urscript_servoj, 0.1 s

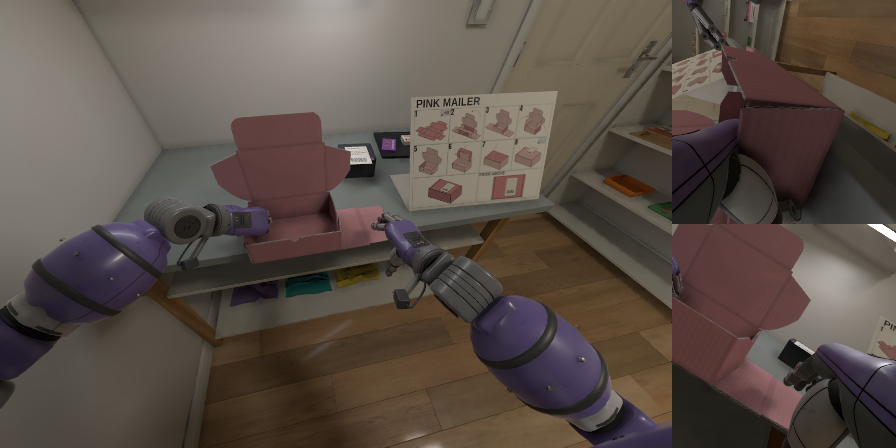R joints 24 37 -13 134 2 -54 40, 485 -189 817, 47 10 -88, 88 3 47, 96, tips 15 -12 123, 21 102 125, 4 106 126, -12 107 122. L joints 80 40 -57 93 62 -44 -67, 630 108 800, 69 7 -72, 2 99 11, 3, tips 16 -32 123, 22 -50 124, 3 -50 124, -12 -49 121. Torso joints 349. Base. Head -11 46. Camera 186 -16 1230, 69 -14 -72, -20 -98 0
servoj([0.4116, 0.6533, -0.2331, 2.3458, 0.0271, -0.9456, 0.7022]) # right
rq_move(0) # right
set_thumb([0.015, -0.012, 0.123]) # right
set_index([0.021, 0.102, 0.125]) # right
set_middle([0.004, 0.106, 0.126]) # right
set_ring([-0.012, 0.107, 0.122]) # right
servoj([1.3968, 0.6992, -0.9936, 1.6266, 1.0830, -0.7686, -1.1625]) # left
rq_move(246) # left
set_thumb([0.016, -0.032, 0.123]) # left
set_index([0.022, -0.050, 0.124]) # left
set_middle([0.003, -0.050, 0.124]) # left
set_ring([-0.012, -0.049, 0.121]) # left
set_torso([0.349])
set_base([0.000, 0.000, 0.0000])
set_head([-0.2002, 0.7984])

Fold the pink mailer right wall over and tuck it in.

servoj([0.2461, 0.5112, -0.1664, 2.3049, -0.1840, -0.7332, 0.7837]) # right
rq_move(1) # right
set_thumb([0.015, -0.012, 0.124]) # right
set_index([0.021, 0.106, 0.124]) # right
servoj([1.3871, 0.6886, -1.0036, 1.6022, 1.0834, -0.7554, -1.1793]) # left
rq_move(255) # left
set_thumb([0.019, -0.065, 0.108]) # left
set_index([0.019, -0.034, 0.115]) # left
set_middle([0.005, -0.044, 0.120]) # left
set_ring([-0.012, -0.046, 0.120]) # left
